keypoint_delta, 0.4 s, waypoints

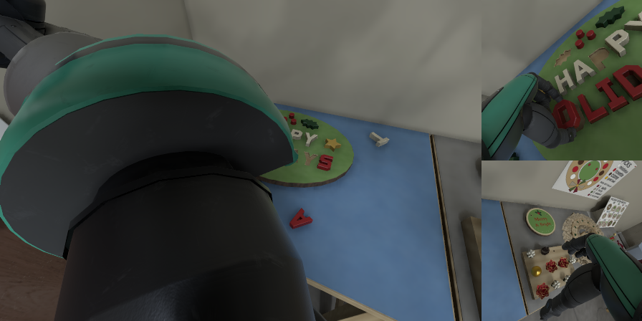R 348 119 111, 0 100 0, 94 0 33, 96, tips 15 -12 123, 21 106 124, 4 106 125, -13 107 122, -28 104 102. L -24 447 512, 0 100 0, -44 0 -90, 29, tips 15 -16 124, 14 -75 125, 6 -45 63, -10 -42 56, -22 -42 51. Base. Head 71 47. Camera 500, -6 75 66, 100 8 0

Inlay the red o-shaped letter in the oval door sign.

R500500500 L501515501505499511492500483t500482497i502518497m500500500r500500500l500500500 B500500500
